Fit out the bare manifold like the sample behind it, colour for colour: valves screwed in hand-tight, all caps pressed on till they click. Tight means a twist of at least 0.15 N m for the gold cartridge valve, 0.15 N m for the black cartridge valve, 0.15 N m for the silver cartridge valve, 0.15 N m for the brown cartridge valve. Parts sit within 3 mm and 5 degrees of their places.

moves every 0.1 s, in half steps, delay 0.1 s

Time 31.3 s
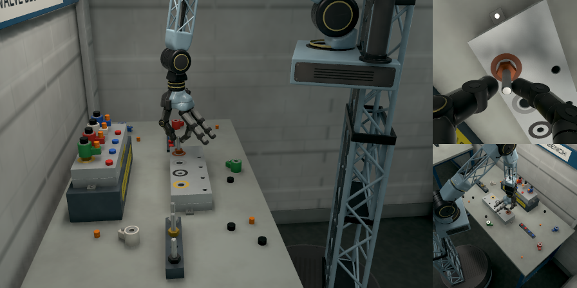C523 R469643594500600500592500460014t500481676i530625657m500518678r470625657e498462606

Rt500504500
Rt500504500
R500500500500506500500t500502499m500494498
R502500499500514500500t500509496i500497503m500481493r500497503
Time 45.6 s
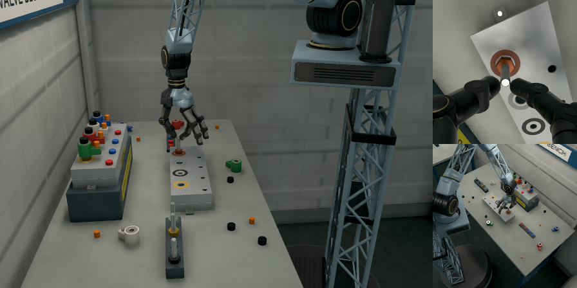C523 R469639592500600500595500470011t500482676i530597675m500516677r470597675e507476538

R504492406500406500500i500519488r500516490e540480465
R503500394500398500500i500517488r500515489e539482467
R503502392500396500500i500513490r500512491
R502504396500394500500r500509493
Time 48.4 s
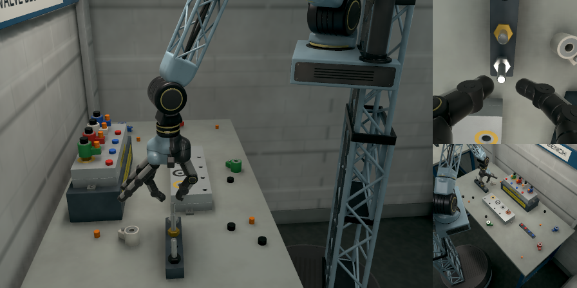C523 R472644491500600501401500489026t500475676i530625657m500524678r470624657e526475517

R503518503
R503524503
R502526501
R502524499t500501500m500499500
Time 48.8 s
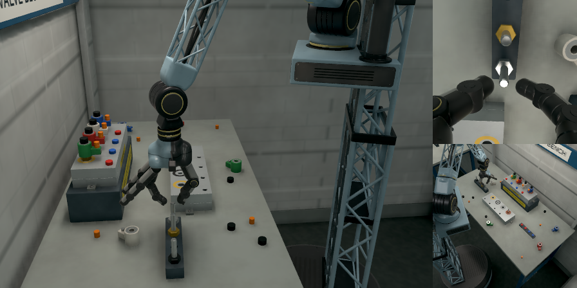C523 R473647492500600500401500489026t500475676i530625657m500524678r470624657e524477517

R500516500t500504500m500496500
R500508500
R501502502t500504500m500496500
Rt500504500m500496500
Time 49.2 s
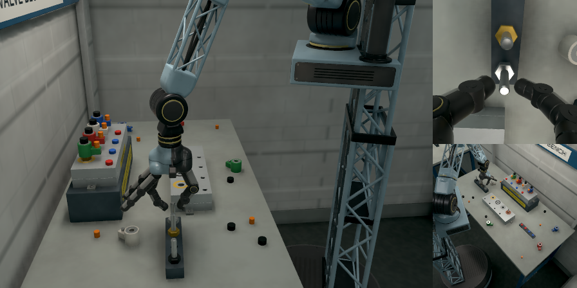C523 R473651492500600500401500490021t500477676i530625657m500521678r470624657e523480516

Rt500504500m500496500
Rt500504500m500496500
Rt500504500m500496500
Rt500504500m500496500
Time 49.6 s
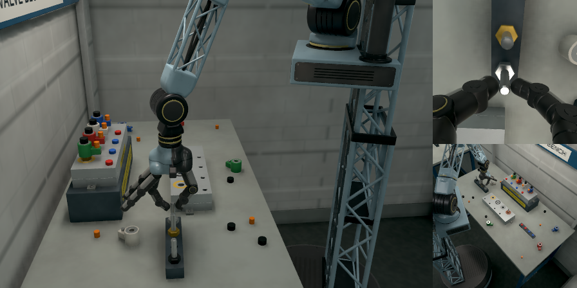C523 R473651492500600500401500490012t500481676i530625657m500517678r470624657e523480517

Rt500502499m500497499
Rt500506497i500497502m500489495r500497502
Rt500511495i500493506m500481491r500494506
Rt500513494i500492506m500479490r500493506
Rt500513495i500492506r500492506
Ri500492506m500480491r500492506
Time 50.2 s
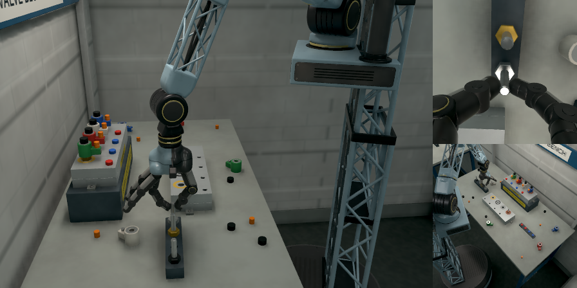C523 R473651492500600500401500489007t500483675i530619662m500514677r470619661e523480517

Ri500492505r500492506
R500496500i500492505r500492505
R502484499i500492505r500492505
R502468499500498500500i500492505r500492505
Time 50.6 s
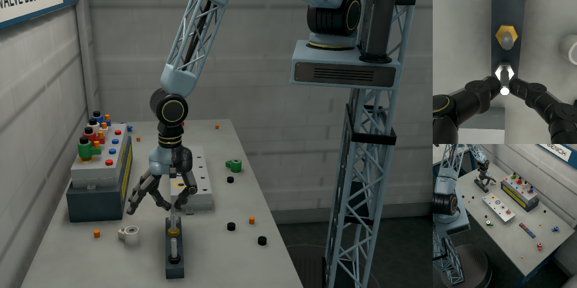C523 R473651492500600500401500489007t500484675i530609669m500514677r470610668e523480517

R501452502500492500500i500492505r500492505
R500442506500482500500i500491504
R498438525500460500500
R498442546500438500500
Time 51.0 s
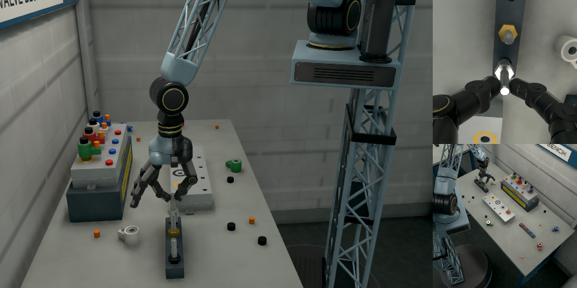C523 R474642492500600499401500483007t500484675i530600674m500514677r470601674e525473519

R497454573500418500500i500498501
R498468594502408499500
R499480606502404499500
R500488610499402498500
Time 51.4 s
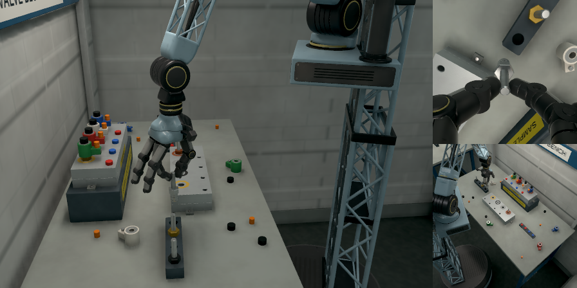C523 R473633506500600500425499434007t500484675i530595676m500514677r470599675e520462535

R498494610499402498500e457478602
R500496610500404500500
R503498605500404500500
R503498605500402500500
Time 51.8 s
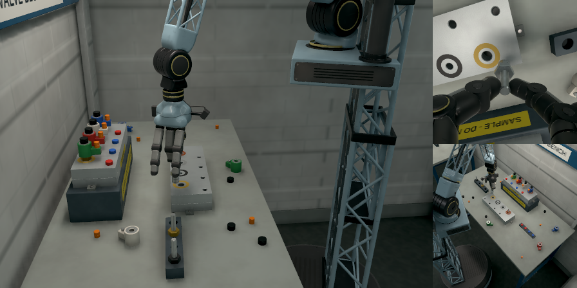C523 R473631529500600499488499401007t500484675i530595676m500514677r470599675e512456556

R501498605500404500500
R500496601500406500500
R501496597500408500500
R498498596500412500500
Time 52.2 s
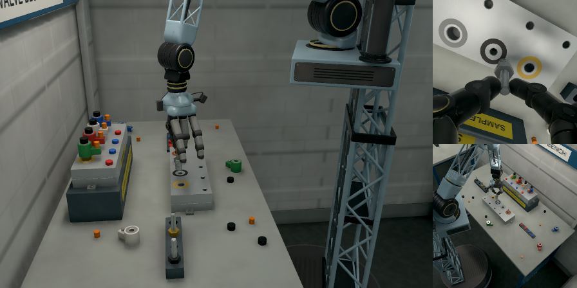C523 R473631550500600499556499417007t500484675i530595676m500514677r470599675e506454579

R497500592500418500500
R499508581500428500500
R500514564500442500500
R499522537500464500500
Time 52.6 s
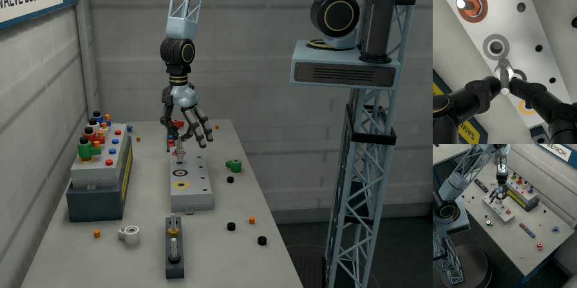C523 R473631569500600499593500464007t500484675i530595676m500514677r470599675e503455600

R500522516500482500500
R501514504
hold
R500498500500500500500
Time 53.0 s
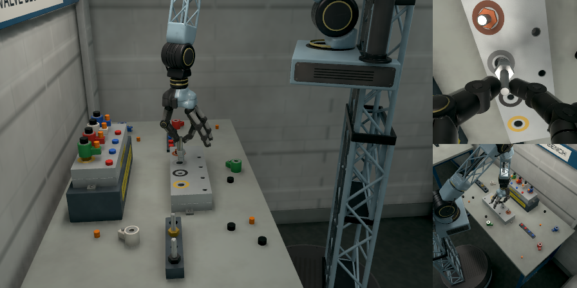C523 R473636575501600499598499481007t500484675i530595676m500514677r470599675e501458605

R500498500
hold
hold
hold
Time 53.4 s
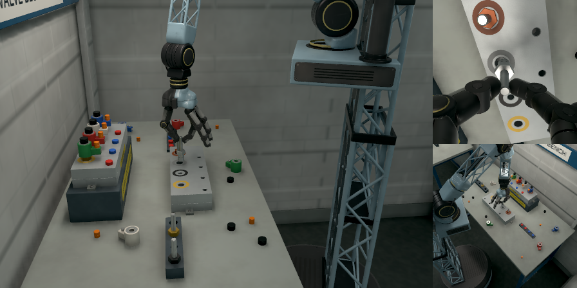C523 R473636575501600499598499481007t500484675i530595676m500514677r470599675e501458605

R498500501
R494502500
R493502498
R493502498
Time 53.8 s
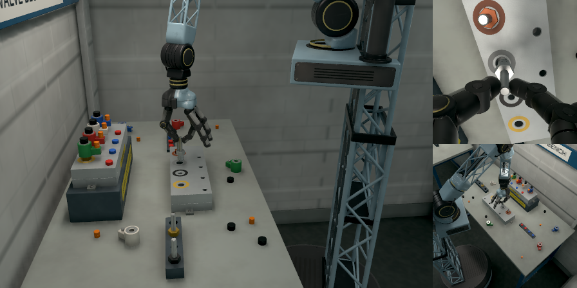C523 R473636574501600499598499481007t500484675i530595676m500514677r470599675e500459605

R496504499
R498508501
R502510501
R502510499
